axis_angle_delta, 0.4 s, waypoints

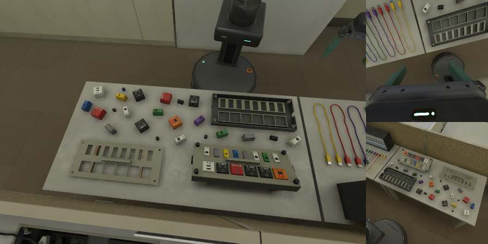R 505 322 1006, 0 0 -100, 0 -100 0, 110. Base. Camera 1042 -62 1430, -40 -13 -91, -26 97 -2

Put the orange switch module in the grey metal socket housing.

position: 0.0 0.0 0.0; rotation: 0.98 0.17 0.05 0.1
base: 6.3 -8.8 2.8
